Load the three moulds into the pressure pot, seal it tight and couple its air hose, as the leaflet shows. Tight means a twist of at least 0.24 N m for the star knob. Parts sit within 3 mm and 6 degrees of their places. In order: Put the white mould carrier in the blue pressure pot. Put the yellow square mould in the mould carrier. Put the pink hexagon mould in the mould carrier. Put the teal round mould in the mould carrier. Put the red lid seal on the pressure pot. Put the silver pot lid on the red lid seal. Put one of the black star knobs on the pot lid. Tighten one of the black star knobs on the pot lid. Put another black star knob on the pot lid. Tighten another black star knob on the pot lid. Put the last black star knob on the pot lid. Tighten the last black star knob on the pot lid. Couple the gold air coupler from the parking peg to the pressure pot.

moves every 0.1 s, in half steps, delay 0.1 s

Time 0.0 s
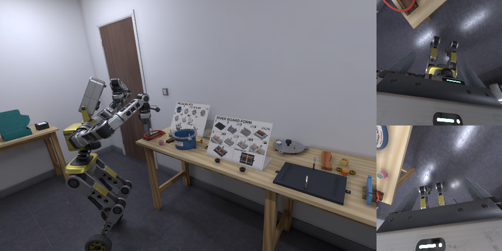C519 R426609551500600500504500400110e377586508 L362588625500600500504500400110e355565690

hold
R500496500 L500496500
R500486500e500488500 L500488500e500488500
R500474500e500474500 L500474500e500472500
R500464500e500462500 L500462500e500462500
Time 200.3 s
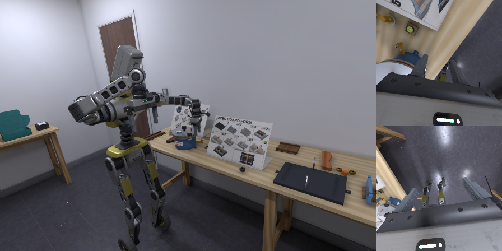C519 R447569452500600500435500424110e382545454 L508632576500600500466500406054e490587645

L522506469500466500500
L522510469500464500500
L523512471500464500500
L521514472499466498500
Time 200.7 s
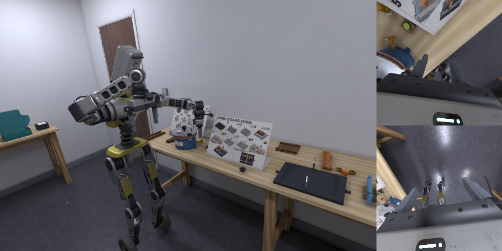C519 R447569452500600500435500424110e382545454 L513634569499600500492500400054e493593637

L521514472499466498500
L522512474500464500500
L522514474500464500500
L521514472500466500500
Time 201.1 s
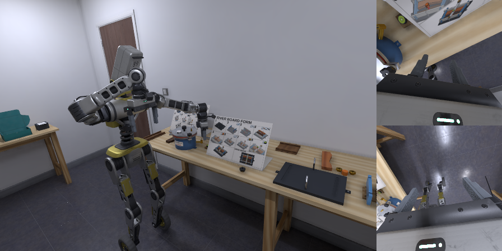C519 R447569452500600500435500424110e382545454 L518637564500600500519500402054e494597630

L523514471500466500500
L523514471499466498500
L523514471499466498500
L523514471500464500500
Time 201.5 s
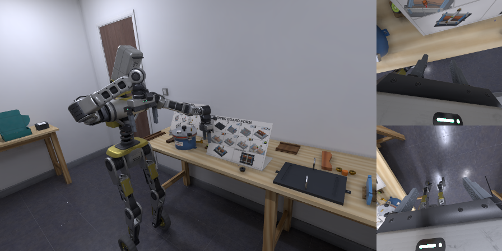C519 R447569452500600500435500424110e382545454 L523640557500600500544500410054e495600623

L523514471500464500500
L521514472501466497500
L519516473499466498500e500516463
L519514473500466500500
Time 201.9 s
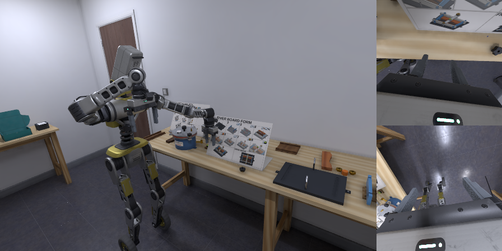C519 R447569452500600500435500424110e382545454 L528644551500600500567500425054e496603614

L518514474500468500500
L516510475499472498500
L511508482500480500500
L508506491500488500500
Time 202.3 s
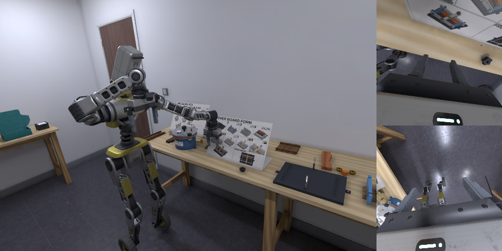C519 R447569452500600500435500424110e382545454 L531646546500600500581500441054e496604608

L504504495500494500500
hold
hold
hold
B503500500
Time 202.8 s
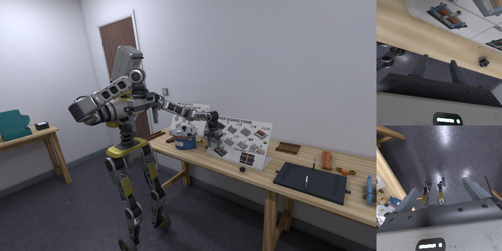C519 R447569452500600500435500424110e382545454 L532646545500600500582500443054e496604607

B513500500
B527500500
B541500500
B552500500
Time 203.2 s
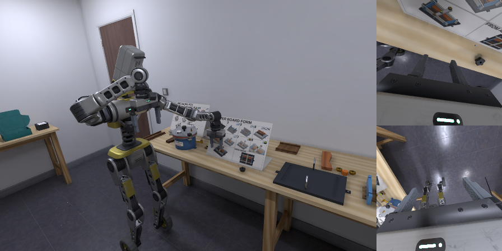C519 R455568445500600500435500424110e390545447 L539646539500600500582500443054e504604600

B558500500
B560500501
B558500501
B552500500
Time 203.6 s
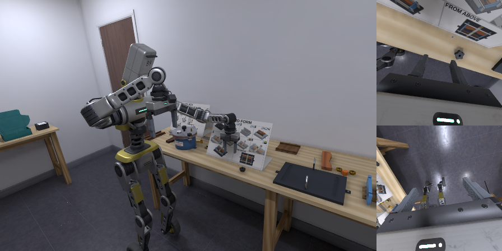C519 R472569430500600500435500424110e405545435 L557647524500600500582500443054e518604588

B543500500
B531500500
B517500500
hold
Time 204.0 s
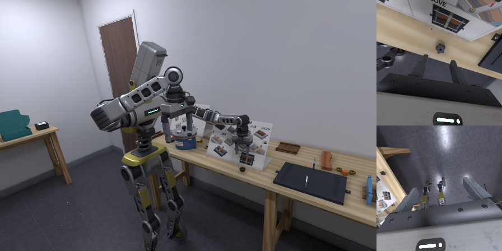C519 R486569419500600500435500424110e421545421 L571647512499600500582501443054e535604574

L498498501499500498500
L498498501
hold
hold
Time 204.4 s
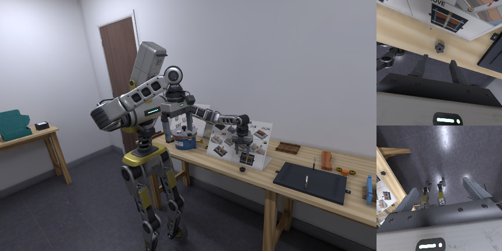C519 R485569419500600500435500424110e421545421 L570646513500600500582500443054e534604575

hold
hold
L500510500500500500494
L502524499
L499538498500498500500
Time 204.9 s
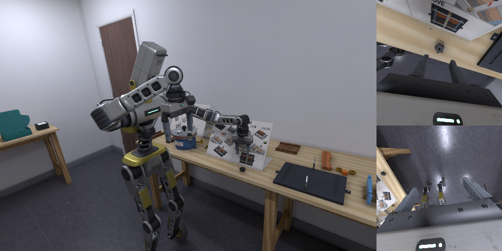C519 R486569419500600500435500424110e421545421 L570648513500600500582500443048e534605574

L500546500
L502552499500498500500
L501554497500498500500
L501554497
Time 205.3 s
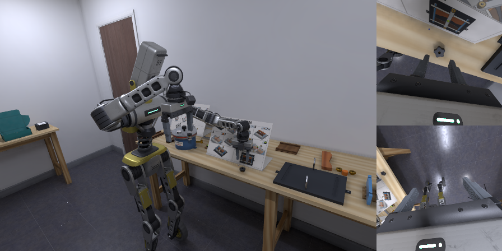C519 R486569419500600500435500424110e421545421 L570657513500600500583500444048e533607574

L499552498
L499546498
L498538501
L498530501
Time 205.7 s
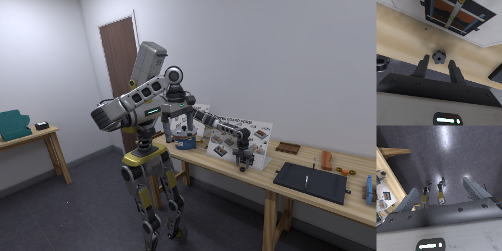C519 R486569419500600500435500424110e421545421 L570669512500600500583500445048e530610572

L500520500
L500510500
hold
hold
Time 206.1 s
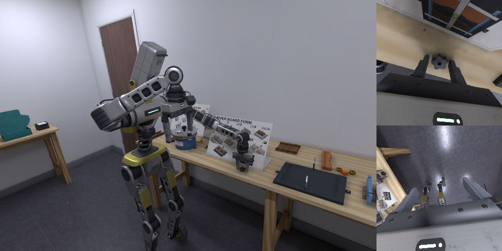C519 R486569419500600500435500424110e421545421 L570673512500600500583500445048e530611572

hold
L500500500500500500460
L500500500500500500460
L500500500500500500460
L500500500500500500490
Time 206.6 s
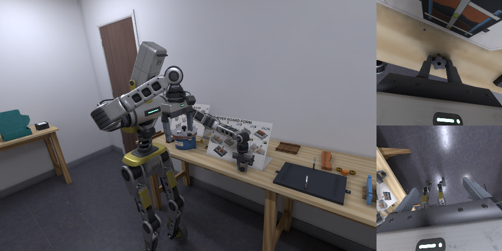C519 R486569419500600500435500424110e421545421 L570673512500600500583500445035e530611572

L500498500500500500490
L500498500500500500490
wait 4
L502484499
L502464499
L500442500e507488508
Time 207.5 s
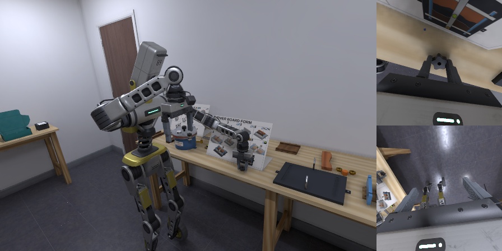C519 R486569419500600500435500424110e421545421 L570669512500600500583500445035e531610573

L499432503500496500500
L495440507500486500500
L491456512500474500500
L487470514500466500500
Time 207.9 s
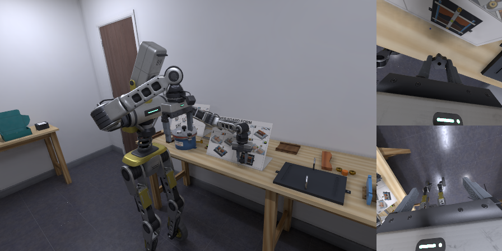C519 R486569419500600500435500424110e421545421 L569656514501600500589499454035e532608576

L486478515501464502500
L486480515501464502500
L486480515500464500500
L486480515500464500500
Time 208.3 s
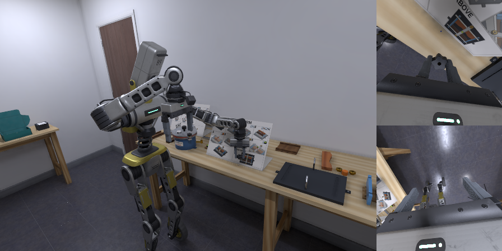C519 R486569419500600500435500424110e421545421 L566652517500600500598499480035e531608580

L486482517500464500500
L486482515500464500500e503492521
L484480516500462500500e508482526
L484478516501462502500e508480526
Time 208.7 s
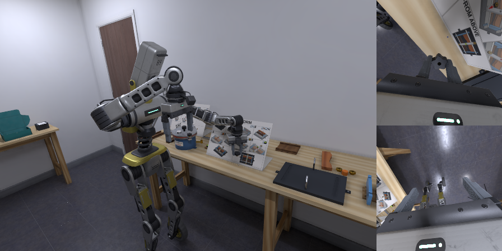C519 R486569419500600500435500424110e421545421 L563648520501600500600499504035e531607583

L484478516501464502500e507478524
L486478515500464500500e505478525
L486480517500464500500
L486482517500464500500e505480525
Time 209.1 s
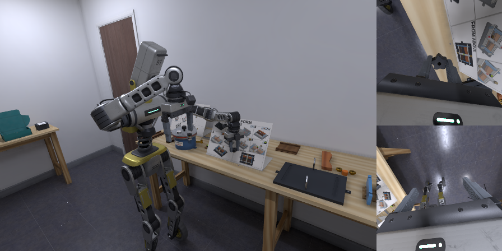C519 R486568419500600500435500424110e421545421 L559643524500600500594499535035e533602590

L486482517500464500500
L486480517498462501500
L484480516499462503500e501482522
L486480515500464500500e506474522
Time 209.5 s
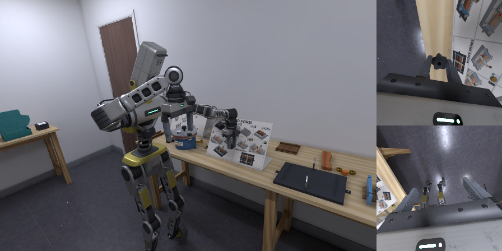C519 R486569419500600500435500424110e421545421 L557639527500600500582500557035e533600593

L487480514500464500500
L486480517501464502500
L486480517501464502500e498482517
L486484517500464500500e498474522
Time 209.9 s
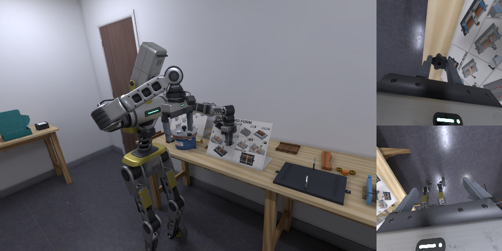C519 R486568419500600500435500424110e421545421 L553634531500600500561500579035e533595599

L485488518500464500500
L485490518500464500500
L486490520500462500500
L486492520500462500500
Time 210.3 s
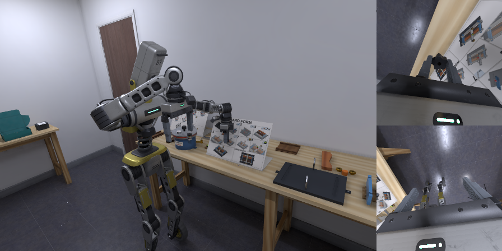C519 R486569419500600500435500424110e421545421 L550632535500600500540500592035e532592602

L486494520501464502500
L487494521501464502500
L485494522500464500500
L484494520500464500500
